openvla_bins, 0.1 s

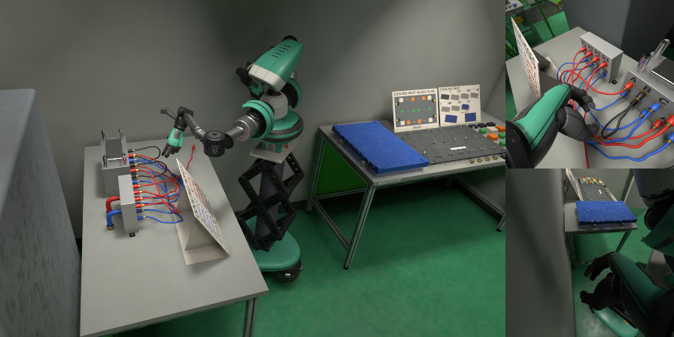R 21 -456 2375, -11 44 89, 97 26 -1, 29, tips 15 25 124, 24 69 125, 6 68 125, -10 40 66, -21 39 59. L -444 -87 1915, -49 62 61, -1 -71 70, 28, tips 15 -25 124, 24 -68 125, 6 -68 125, -10 -40 66, -21 -39 60. Base. Camera 2093, 8 -82 -56

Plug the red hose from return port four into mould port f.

128 128 128 128 128 128 76 128 128 128 128 128 128 128 128 128 128 128 128 128 128 128 133 121 139 127 141 135 74 128 128 128 128 128 128 128 128 128 128 128 128 128 128 128 128 128 128
